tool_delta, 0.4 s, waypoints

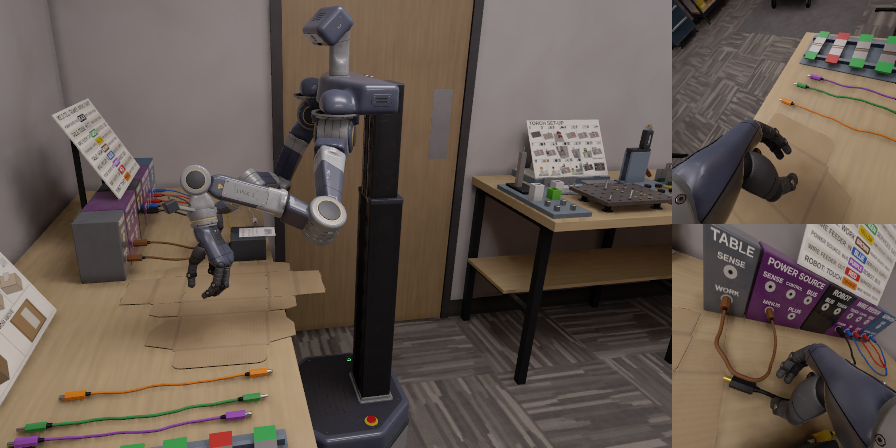R -398 609 1484, -16 98 -15, -94 -10 32, 28, tips 15 25 124, 24 68 125, 6 68 125, -10 40 66, -21 39 60. L -291 524 992, -39 92 -6, -86 -34 38, 28, tips 15 -25 124, 24 -68 125, 6 -69 125, -10 -40 66, -21 -39 59. Base. Camera 667, 1 35 94, 100 -2 0

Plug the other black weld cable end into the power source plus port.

R491498533500501496501t500500500i500500500m500500500r500500500l500500500 L500500500t500500500i500500500m500500500r500500500l501500499 B500500500
